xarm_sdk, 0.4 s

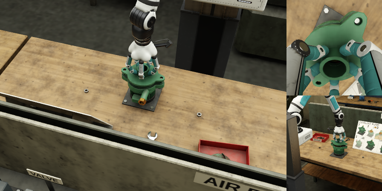R 478 -195 156, 0 0 -100, 90 -44 0, 41, tips 0 -29 146, 28 -9 146, 17 23 146, -16 23 146, -27 -8 146. Base. Camera 1366 54 1090, -62 -17 -76, -27 96 1
arm.set_servo_cartesian([477.6, -195.1, 155.8, -179.8, -0.1, 63.7])
arm.set_gripper_position(221)
arm.move_thumb(0.0, -28.6, 146.0)
arm.move_index(27.5, -9.4, 146.2)
arm.move_middle(17.3, 23.0, 146.0)
arm.move_ring(-16.3, 22.9, 146.3)
arm.move_little(-26.7, -8.5, 145.7)
base.move(0.0, 0.0, 0.0)

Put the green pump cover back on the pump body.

arm.set_servo_cartesian([477.3, -194.8, 152.7, -179.8, -0.1, 63.7])
arm.set_gripper_position(140)
arm.move_thumb(0.0, -2.9, 131.6)
arm.move_index(-7.4, 2.6, 123.5)
arm.move_middle(-3.4, -5.8, 123.5)
arm.move_ring(6.1, -5.2, 123.4)
arm.move_little(6.3, -0.5, 124.7)
